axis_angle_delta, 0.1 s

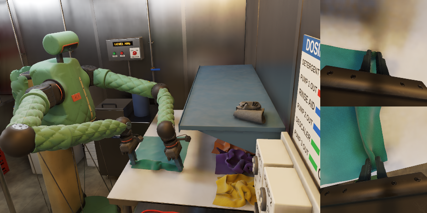R 588 -256 919, 19 0 -98, 0 -100 0, 14. L 836 -263 918, 29 1 -96, 0 -100 -1, 14. Base. Camera 1104 -1336 1646, -29 89 -34, 96 28 -8

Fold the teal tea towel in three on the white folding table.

right position: 0.0 -0.4 0.0; rotation: 0.82 0.57 0.01 0.1; gripper: 2.1
left position: 0.0 -0.4 -0.1; rotation: 0.76 0.65 -0.01 0.1; gripper: 2.1
base: 0.0 0.0 0.0
